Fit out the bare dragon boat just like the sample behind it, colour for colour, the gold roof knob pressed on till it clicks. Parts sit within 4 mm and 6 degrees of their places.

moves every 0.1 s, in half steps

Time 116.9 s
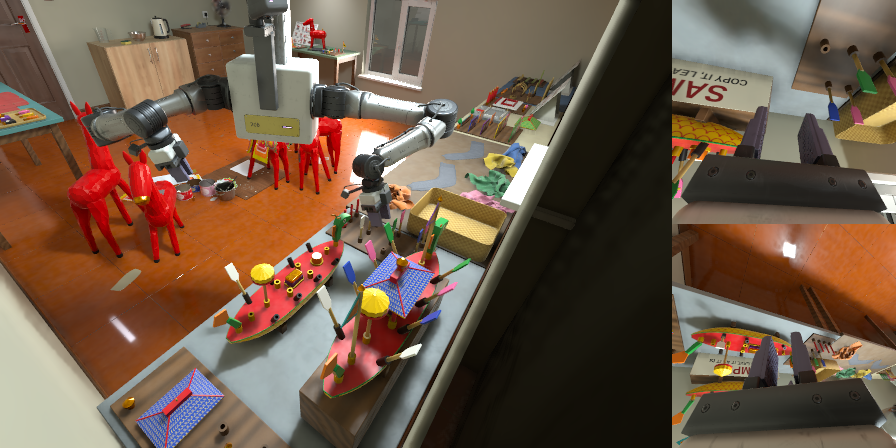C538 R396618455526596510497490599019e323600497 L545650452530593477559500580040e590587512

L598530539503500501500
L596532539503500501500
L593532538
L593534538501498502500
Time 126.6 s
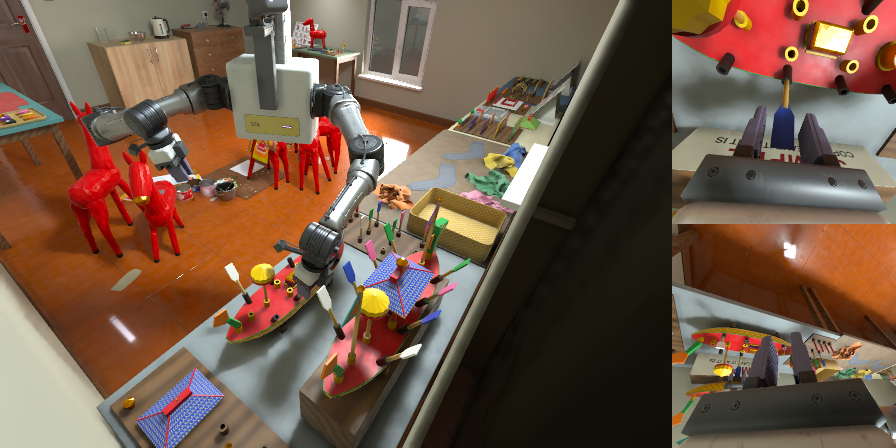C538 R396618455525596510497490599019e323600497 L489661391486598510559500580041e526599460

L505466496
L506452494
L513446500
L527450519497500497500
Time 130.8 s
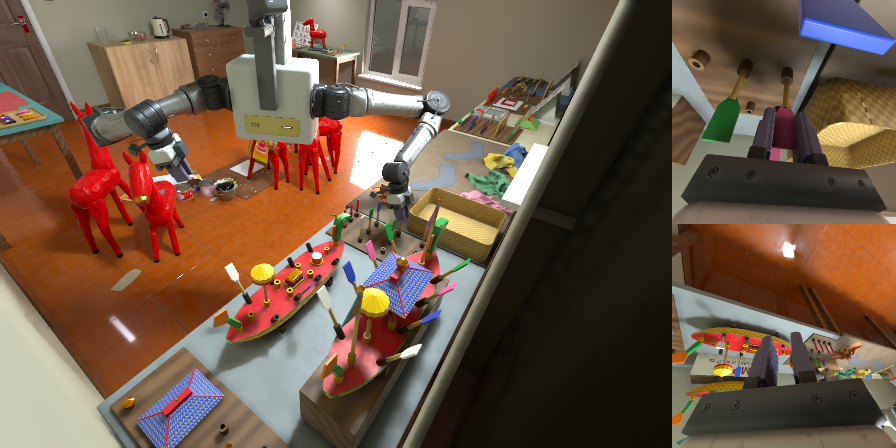C538 R396618455526596510497490599019e323600497 L571675491527594480559500581024e598595561

hold
L500496500
L500484500
L500470500
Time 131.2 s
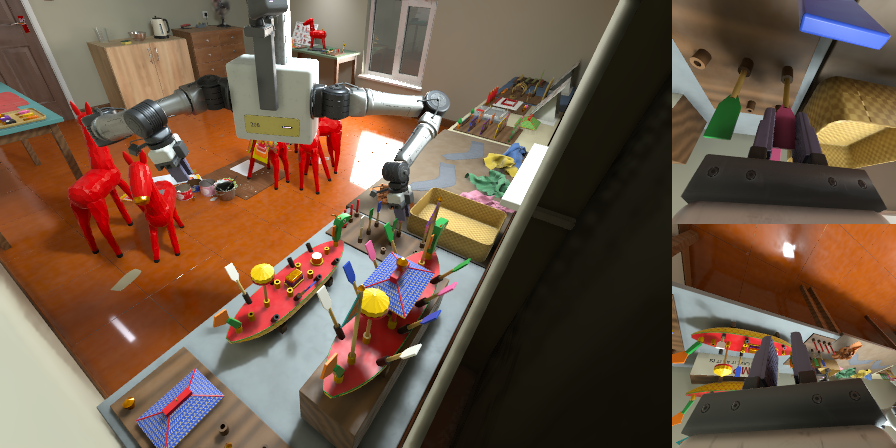C538 R396618455525596510497490599019e323600497 L571675491527594480559500581023e598594562

L500458500
L493450498
L475440493503500503500
L452440486504500507500
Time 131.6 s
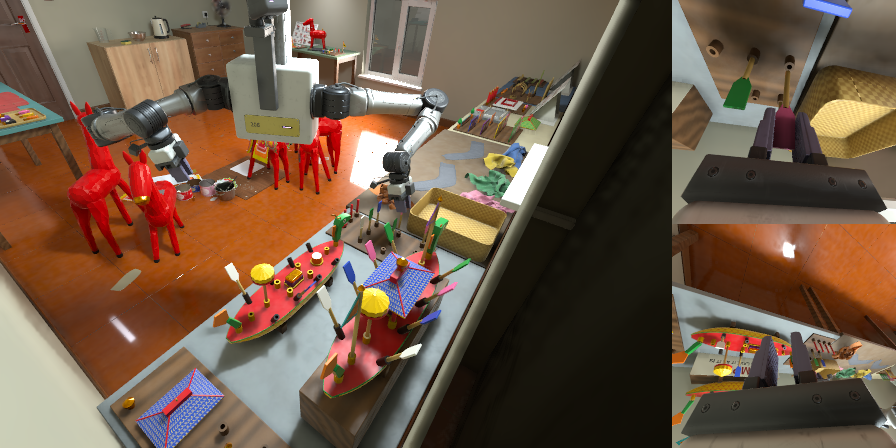C538 R396618455526596510497490599019e323600497 L569663490526595481559500581023e597594565

L423450476507500510500
L408460466507500510500
L402466453507500510500
L408472440508500512500
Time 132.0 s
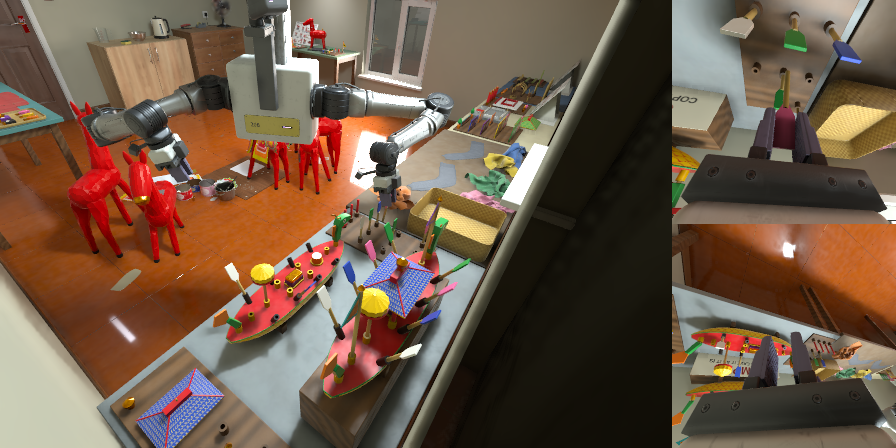C538 R396618455525596510497490599019e323600497 L551654483519597485559500581023e598593547

L421480426510500512500
L434486414507500510500
L443490405507500510500
Re500500500 L448492401507500510500e461480395
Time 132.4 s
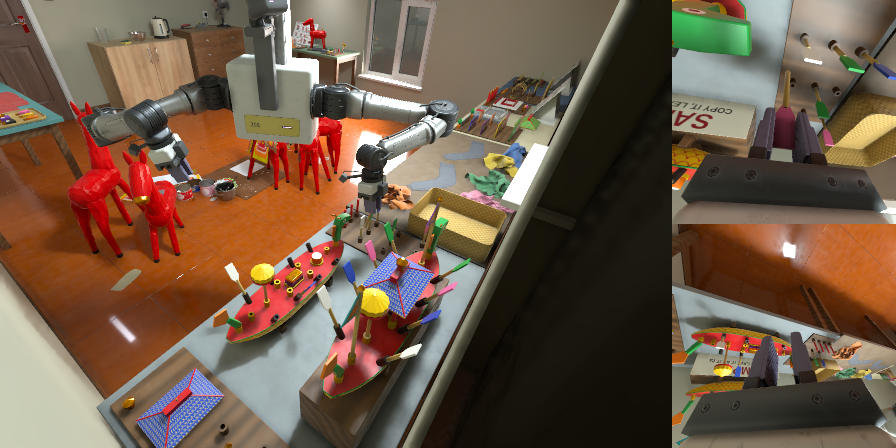C538 R396618455525596510497490599019e323600497 L536650465512599492559500581023e593590520

L453496402507500510500e457482402
L452494400505500511500e453486410
L452496400508502512500e448492413
L452494400507502510500e443488417
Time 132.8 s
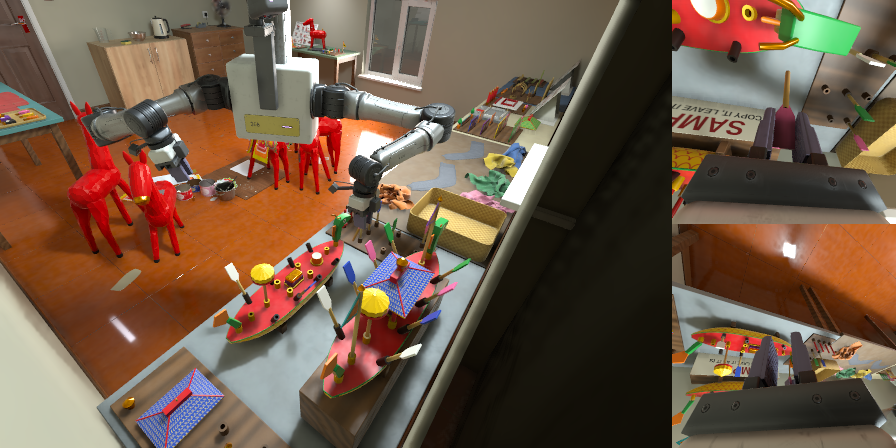C538 R396618455525596510497490599019e323600497 L526649444504600498559500581023e583587500

L452494400507500510500
L452494400505500511500
L452494400505500511500
L455496403505500511500
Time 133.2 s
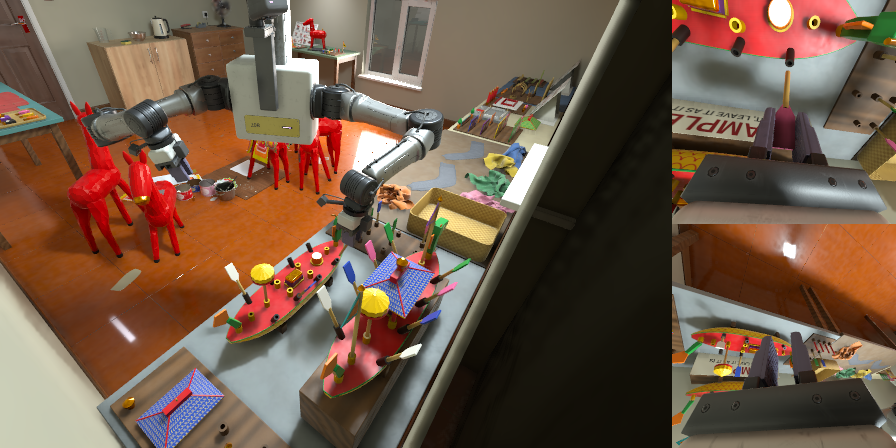C538 R396618455525596510497490599019e323600497 L516648423496600503559500580023e569587483

L458496411505500509500
L463504428505500509500e432508448
L467518456504500507500
L475528480503500503500
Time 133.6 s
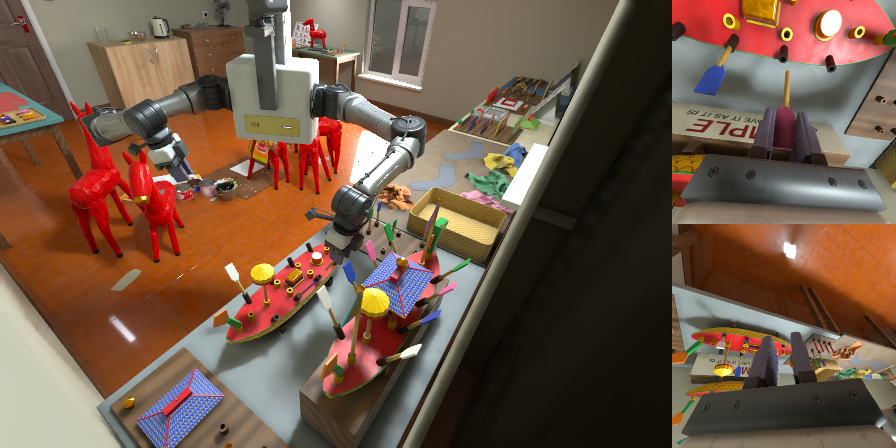C538 R396618455525596510497490599019e323600497 L507649407489599508559500581023e555589472

L485530498
L491520505
L497514505
L499508503
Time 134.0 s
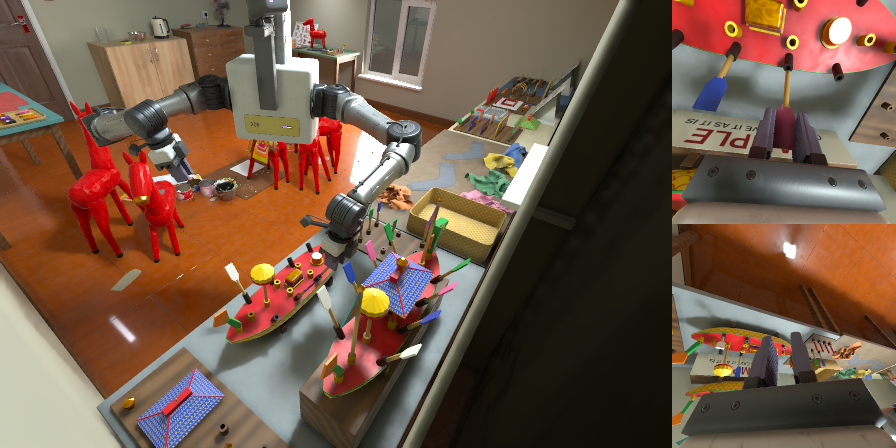C538 R396618455525596510497490599019e323600497 L505654407489599508559500580023e553591471

hold
hold
L500500500
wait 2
L500502500501500502500
L498504501
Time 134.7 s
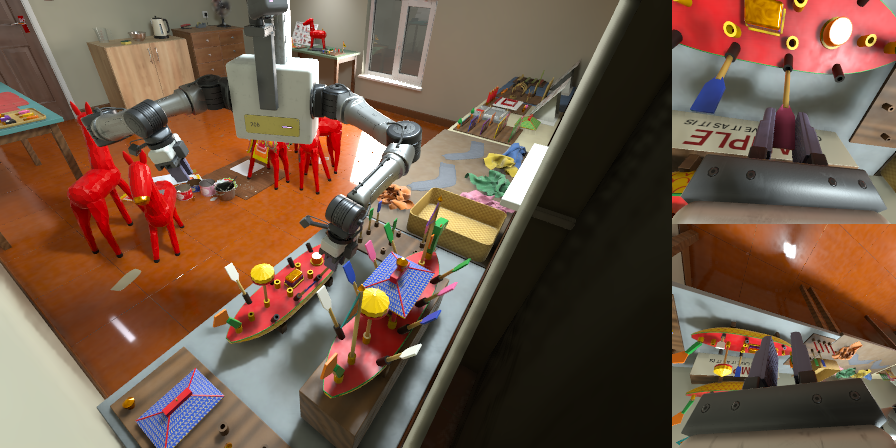C538 R396618455526596510497490599019e323600497 L505654407488599508559500580023e553592471

L498506501501498502500
L496506501
L497508503
L497508503
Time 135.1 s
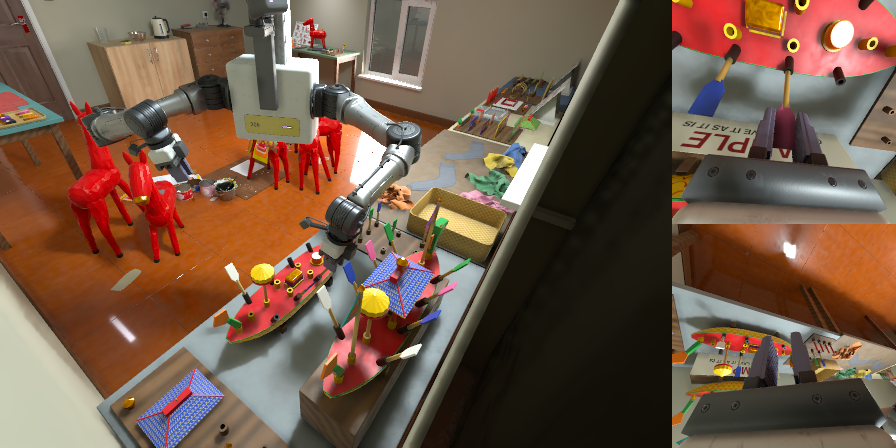C538 R396618455526596510497490599019e323600497 L504655408488599509559500581023e553593471

L497510503
L497510503
L497510503
L497508503
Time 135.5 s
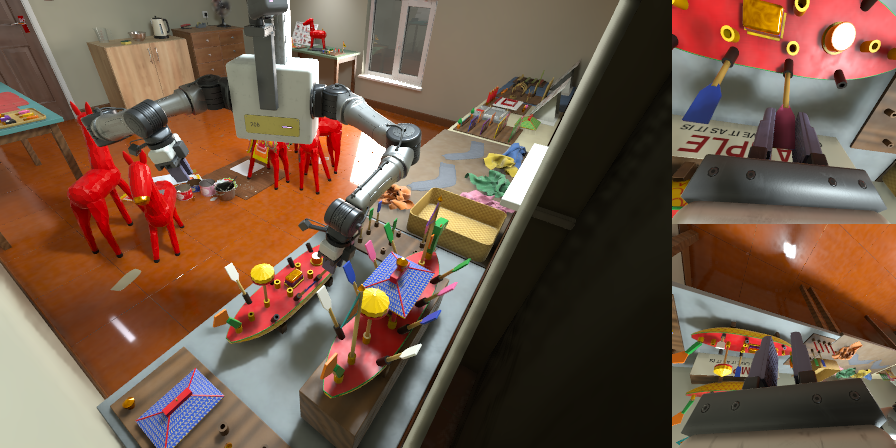C538 R396618455525596510497490599019e323600497 L504658408488599509559500581023e553594471

L497508503
L496508501
L496508501503500501500
L498508501503500503500
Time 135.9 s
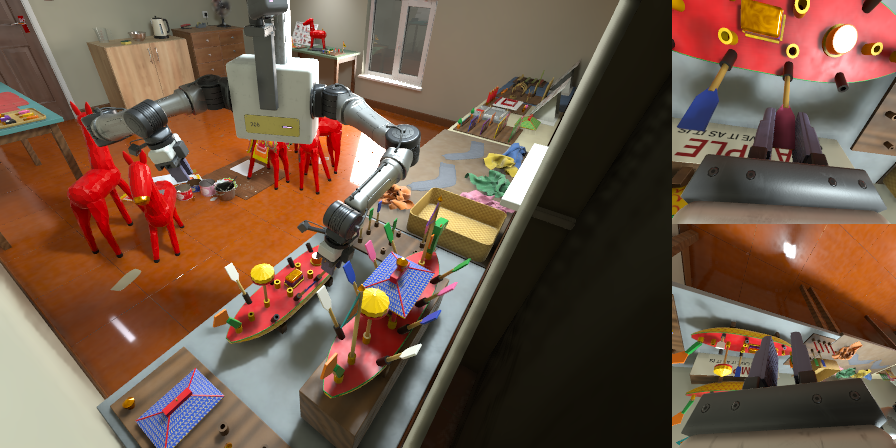C538 R396618455525596510497490599019e323600497 L503659409487599509559500581023e553595471

L498510501
L499510503501500504500
L499508503
L498504501501500502500
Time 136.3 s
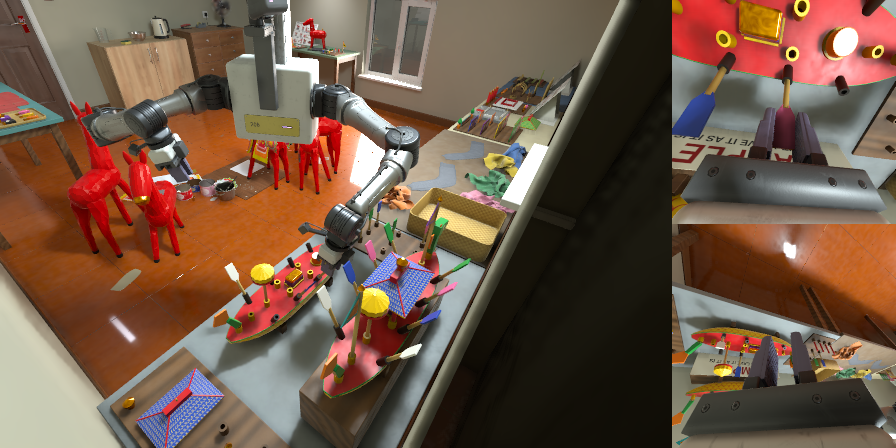C538 R396618455525596510497490599019e323600497 L503661409485598510559500581023e553596471

hold
hold
L500500500500500500515
L500500500500500500511
hold
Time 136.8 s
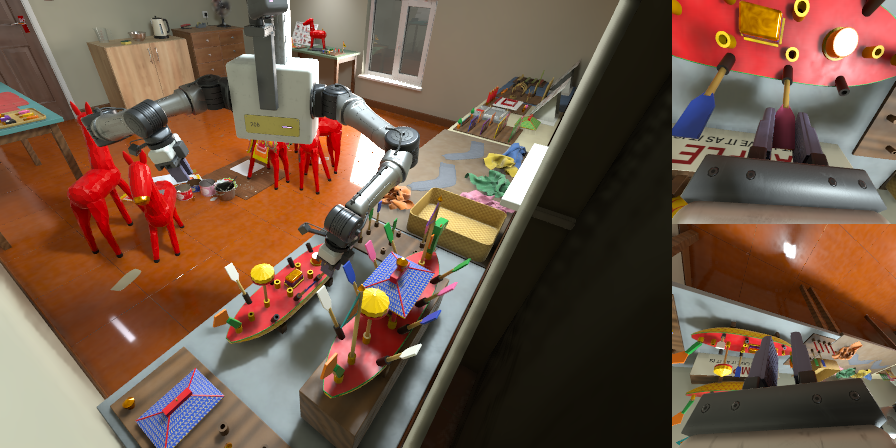C538 R396618455526596510497490599019e323600497 L502661409485598511559500581028e553596471

hold
hold
hold
L500496500
L501484497
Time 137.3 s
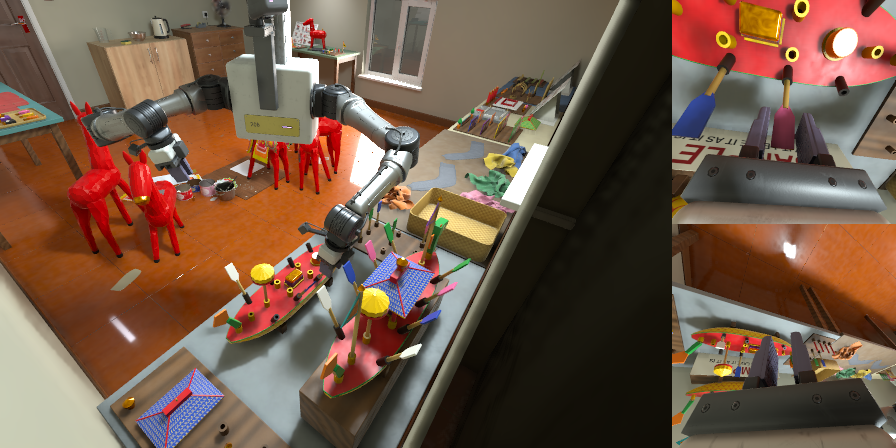C538 R396618455525596510497490599019e323600497 L502661409485598511559500581034e553596471

L505468496
L509452495
L515446502e514468506
L526450517499502498500
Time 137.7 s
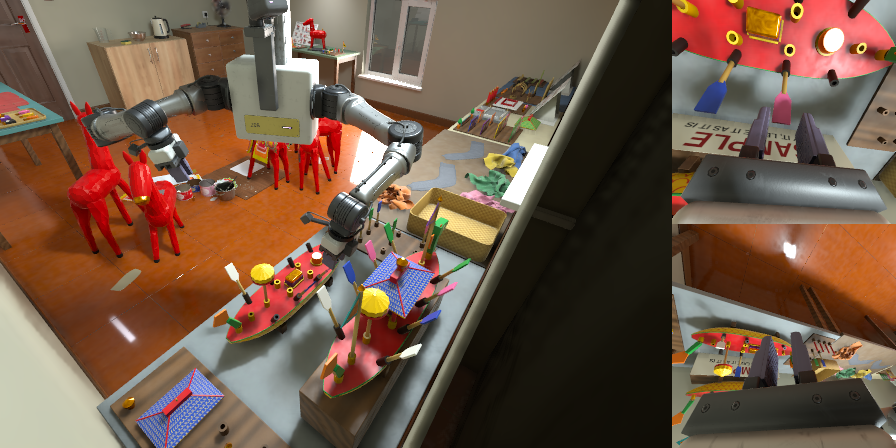C538 R396618455526596510497490599019e323600497 L505651409485598510559500581034e554592471

L541468538499504496500
L552492561497504497500
L559512574497504497500
L554518571497504499500
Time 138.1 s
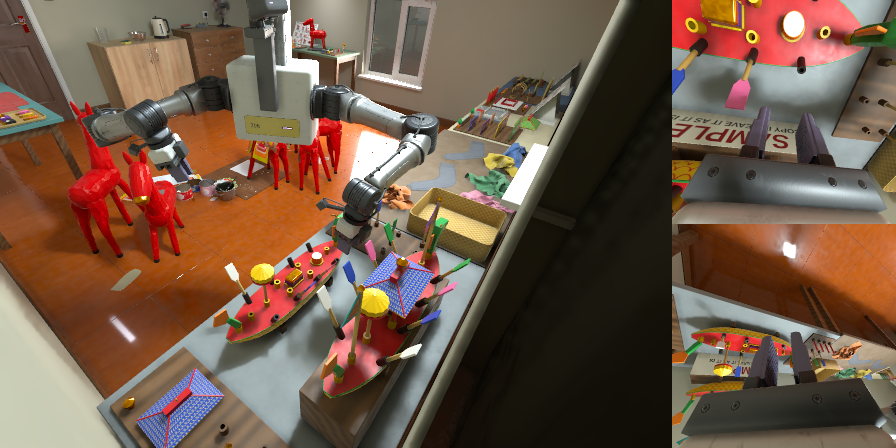C538 R396618455526596510497490599019e323601497 L516650422488599508561501579034e567589481

L543516558499504498500
L532510542
L522506529499502498500e522496525
L510504514e510492512
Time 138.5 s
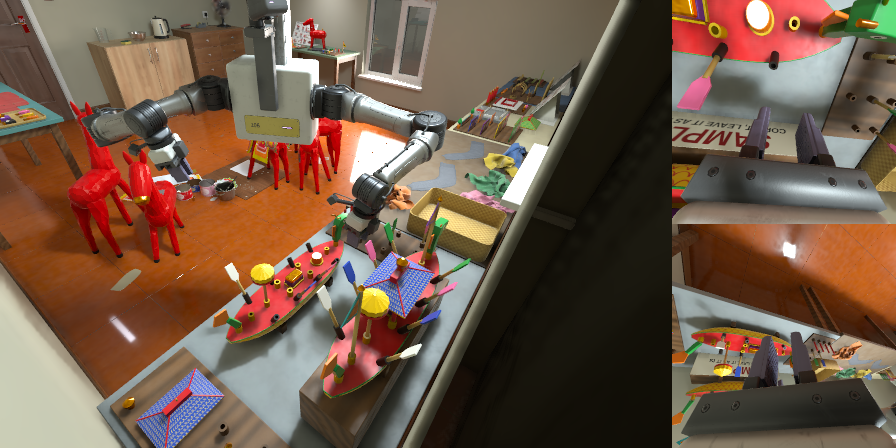C538 R396618455526596510497490599019e323600497 L522652430489599508563501578034e576590490

hold
hold
hold
B499497503
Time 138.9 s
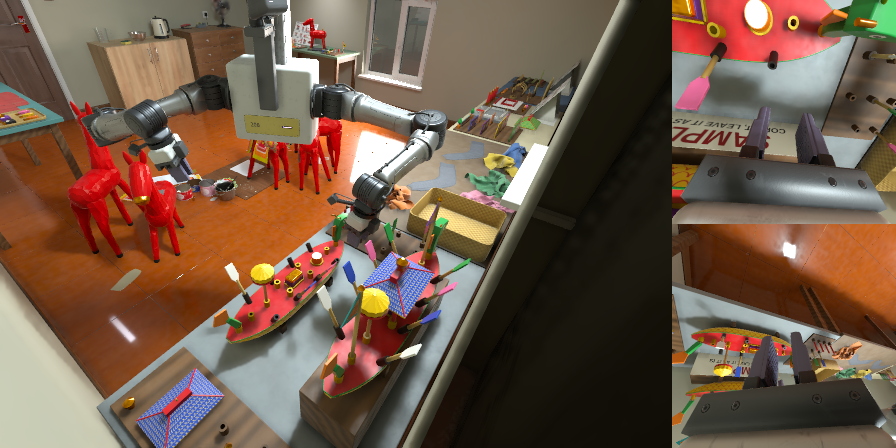C538 R396618455526596510497490599019e323600497 L522652430489599508563501578034e576589490

B493488513
B485475529
B478463542
B474458548
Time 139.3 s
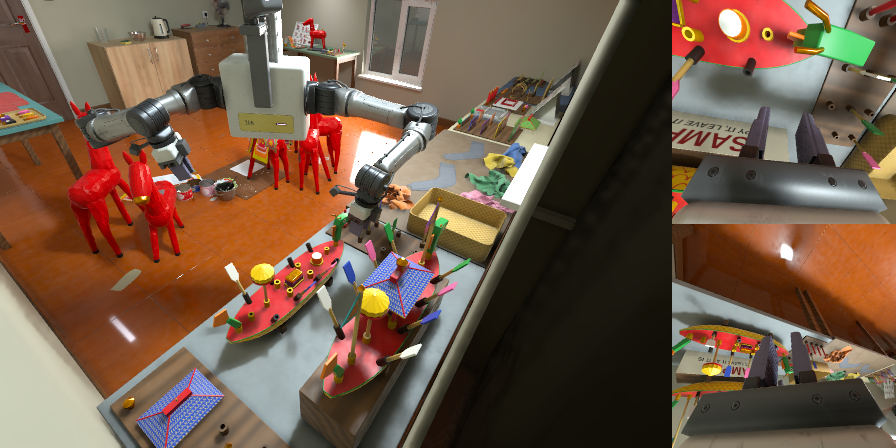C538 R396618457525596512490490599019e320600495 L524651442489599507557501582034e573589506

B474462544
B480472533
B490487517
hold
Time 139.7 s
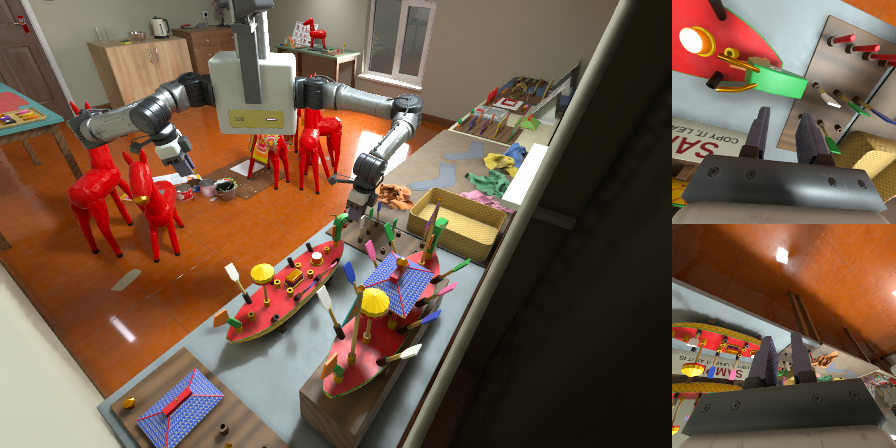C538 R395618463523596515480490597019e316600492 L523652461488599506548501588034e567589529

hold
hold
hold
hold
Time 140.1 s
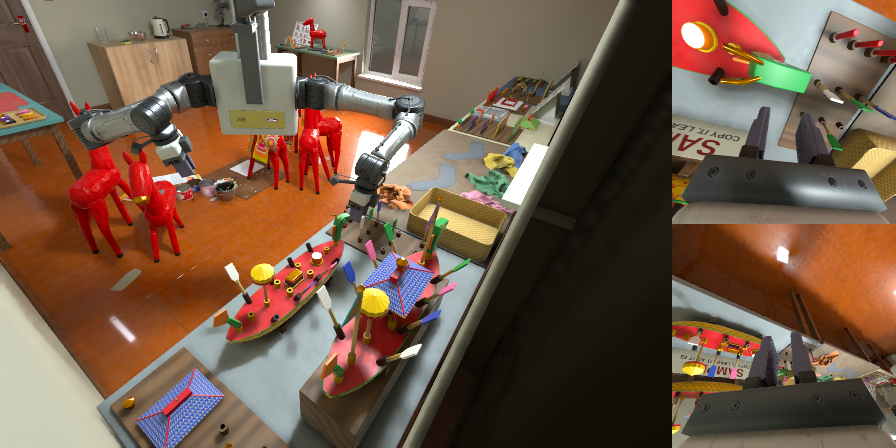C538 R396618462523596514480490598019e317600492 L524652460488599506549501587034e567589528

hold
hold
L509504516499502498507
L519508536
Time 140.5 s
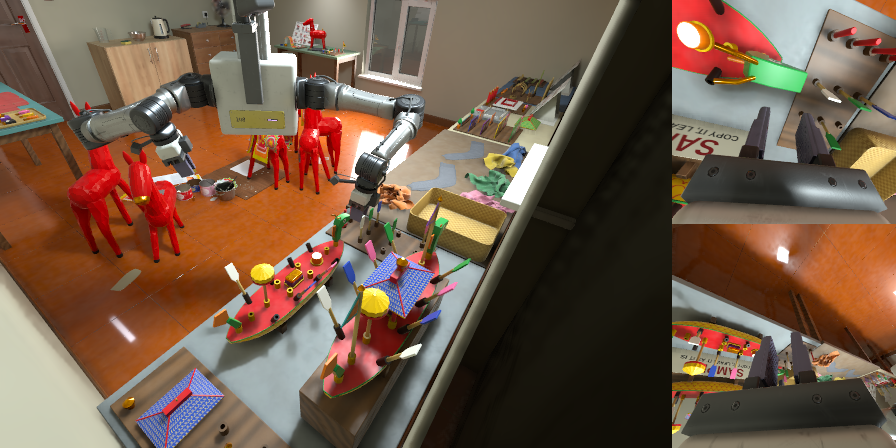C538 R396618462523596514480490598019e317600492 L525652462489599506549500587034e568589529

L532512557499504496500
L540514569496506495500
L546516580496506495500
L548518588496506495500
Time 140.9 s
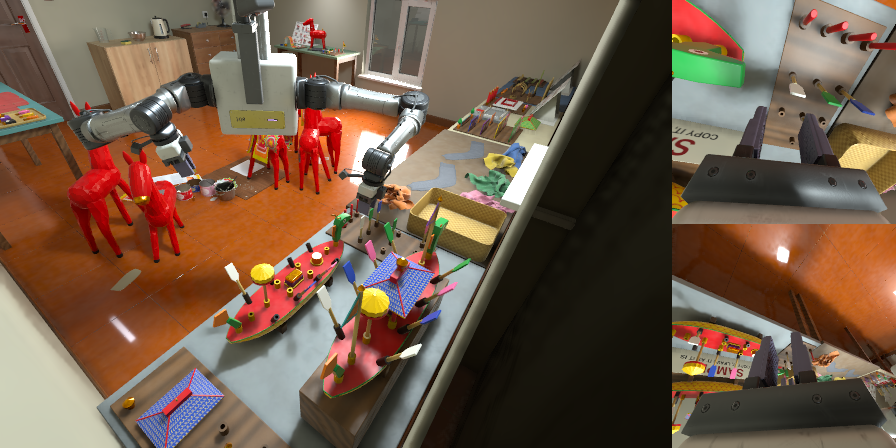C538 R396618462523596514480490598019e317600492 L534655477492600504553501585041e574590543

L551520591498506494500
L552520593498506494500
L551518591496506495500
L550520587496506495500
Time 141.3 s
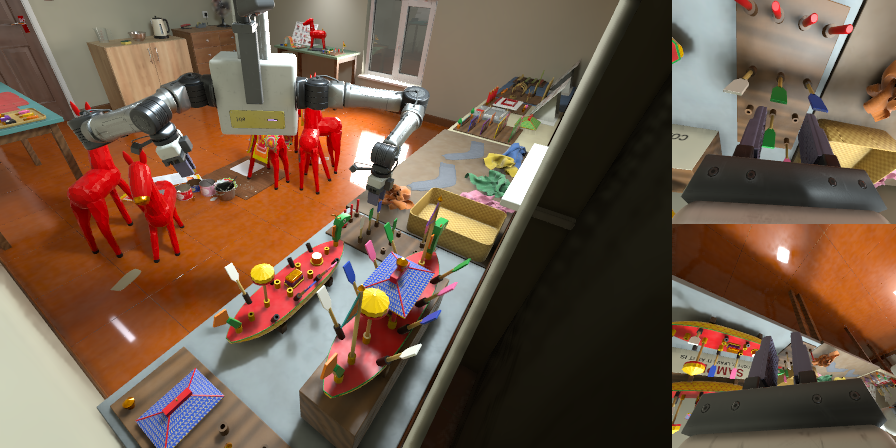C538 R396618462523596514480490598019e317600492 L544659497497600501557501582041e580592565

L541532573498506494500
L531544553498506494500
L515550527
L504546507
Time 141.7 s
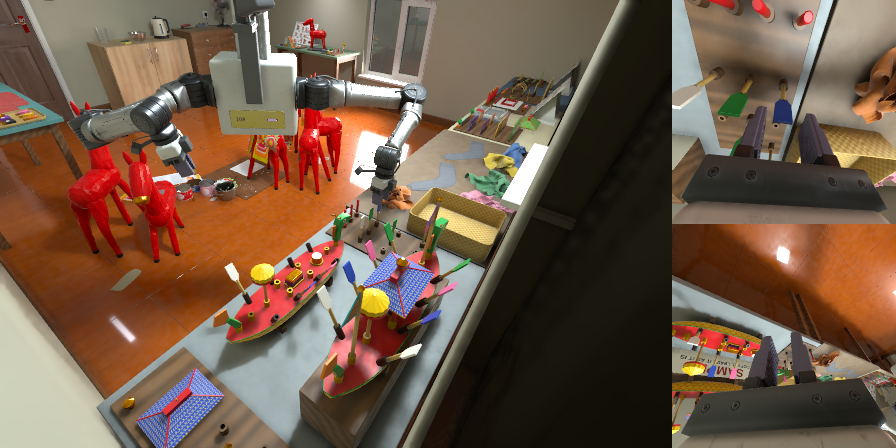C538 R396618463523596514480490598019e317600492 L550668506500600500559500581041e580593577

L500538500
L500530500
L500524500
L500518500
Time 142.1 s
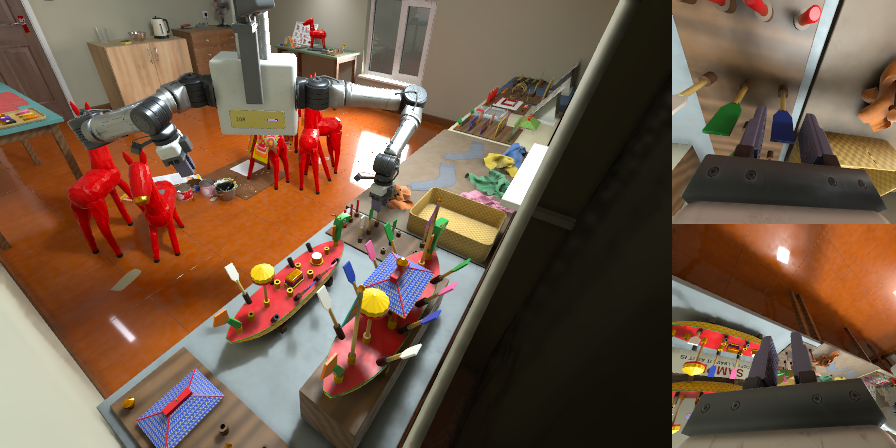C538 R396618462523596514480490598019e317600492 L550675506500600500559500581041e580594574

hold
L500502500
hold
hold
L500500500500500500460
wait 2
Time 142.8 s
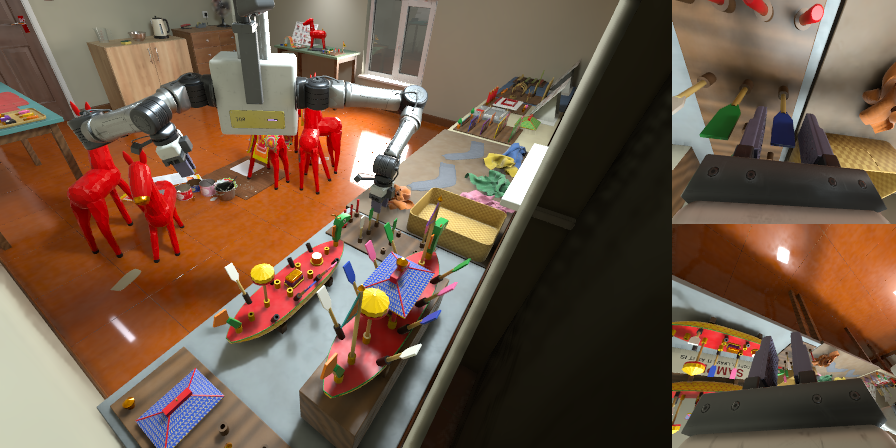C538 R396618462523596514480490598019e317600492 L550675506500600500559500581041e580594574

hold
hold
hold
hold
hold
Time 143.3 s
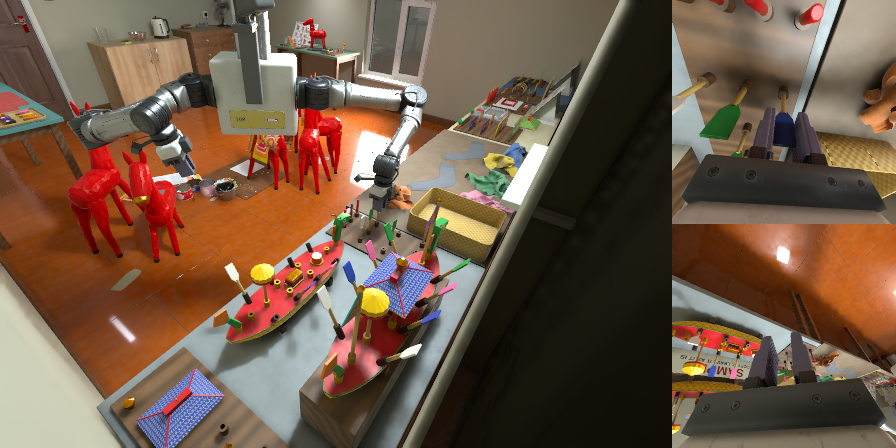C538 R396618462523596514480490598019e317600492 L550675506500600500559500581023e580594574

L500494500
L500482500
L500468500
L500456500
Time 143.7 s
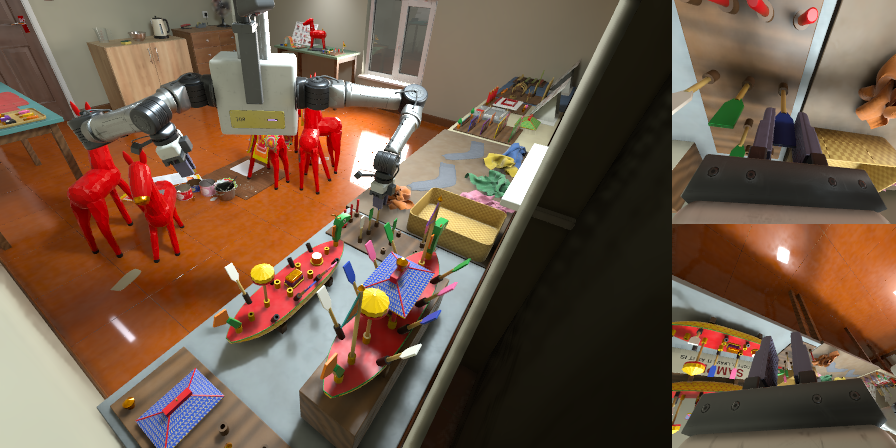C538 R396618462523596514480490598019e317600492 L550671506500600500559500581023e580593575

L490448495499500498500
L471444486496500495500
L444450475496500493500
L420466464493500492500
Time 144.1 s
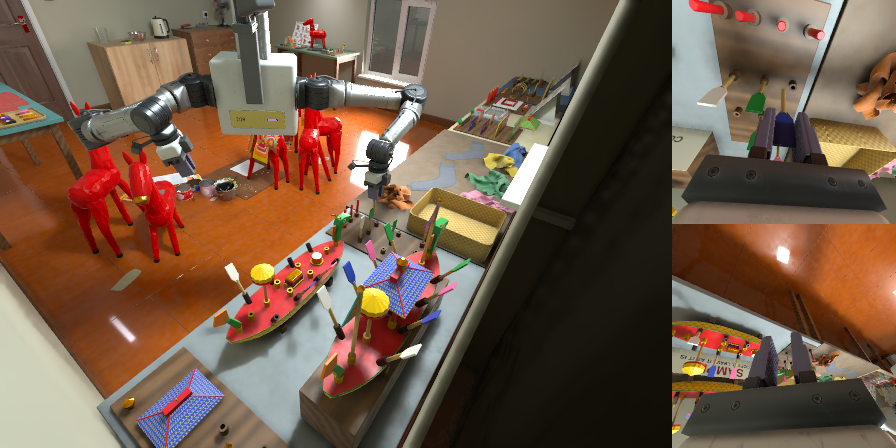C538 R396618463523596514480490598019e317600492 L542660503504600498559500581023e580592574

L405478456493500492500e491496404
L398482456493500492500e485492390
L398482454493502492500e474492382
L401482457494502494500e465490381
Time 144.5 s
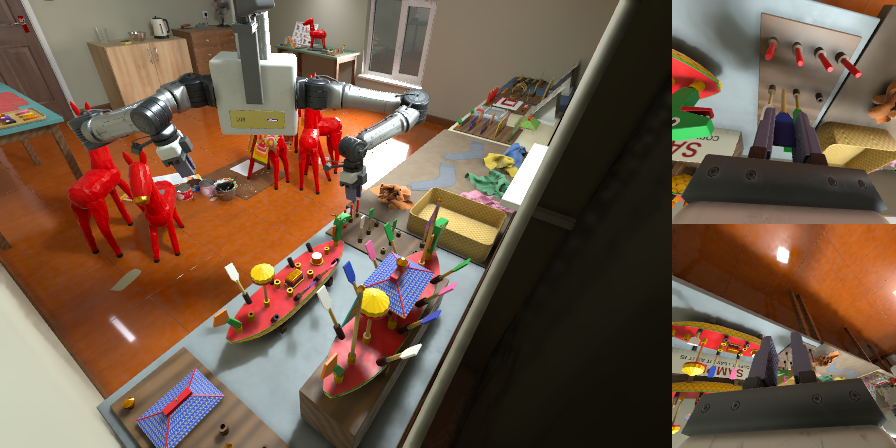C538 R396618462523596514480490598019e317600492 L520656493510599492560500580023e577591551

L400482455494500494500e456488380
L402484453493500492500
L402484447493500492500
L406486441493500492500
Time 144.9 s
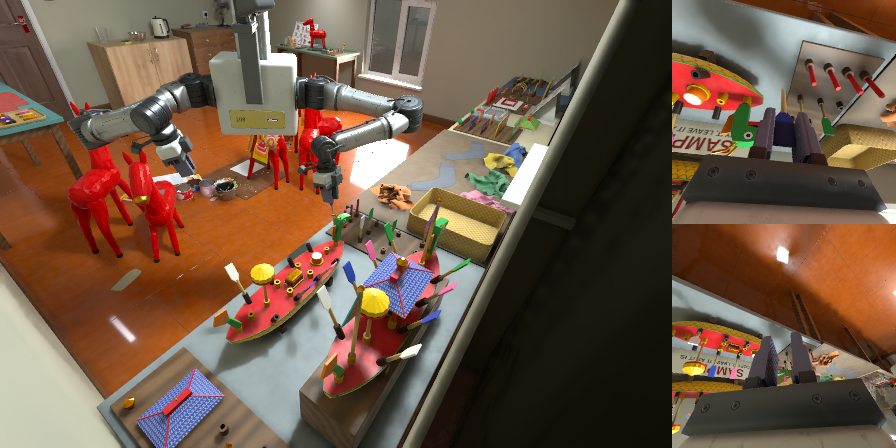C538 R396618462523596514480490598019e317600492 L500652482516598488559500580023e566589526

L413488435493500492500
L417490427493500492500
L419490422494500494500e416490417
L425492419493500492500e412488427
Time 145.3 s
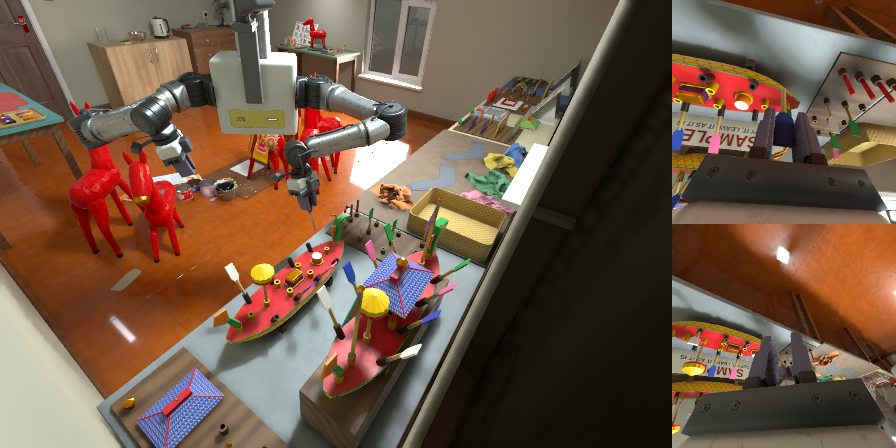C538 R396618462523596514480490598019e317600492 L482650466522596484559500581023e548588505

L426494416491500492500e413492435
L426494418493502492500
L426490416493502492500
L425496414493500492500
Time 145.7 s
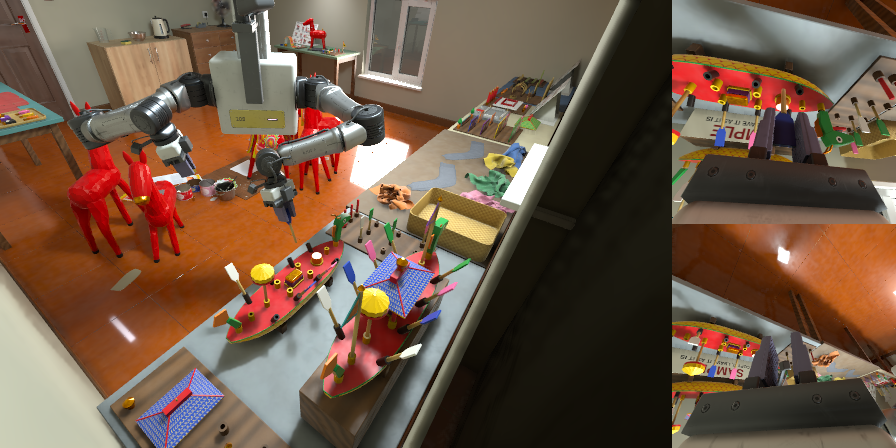C538 R396618462523596514480490598019e317600492 L467649448529594480559499581023e529588492

L426492416491500492500
L428492418491502492500e400496466
L431494419491502492500
L436494423493500492500
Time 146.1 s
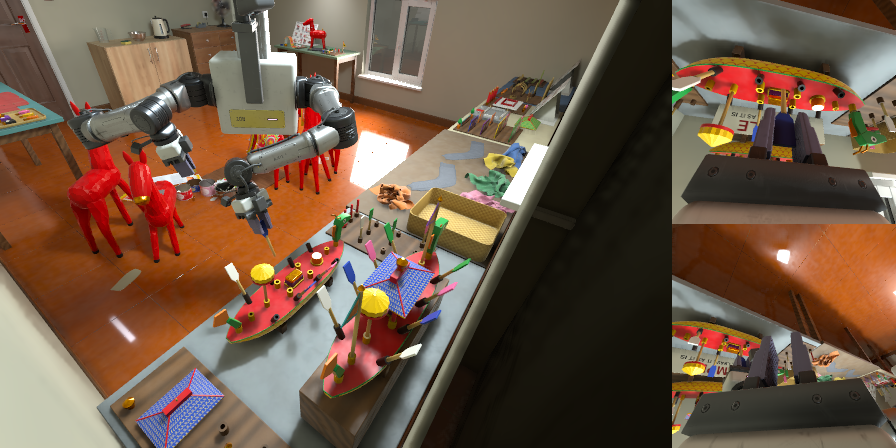C538 R396618462523596514480490598019e317600492 L451647431534591475559500581023e507588484

L452504440494500494500
L477518453494500495500
L498528467
L509526482497502499500
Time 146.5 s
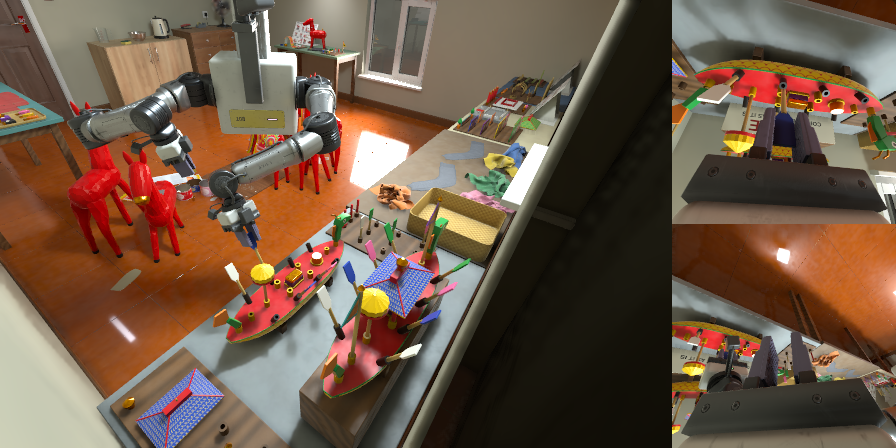C538 R396618462523596514480490598019e317600492 L447651422537589473559500581023e494591482

L510518491
L507510496
L504506499
L502504499
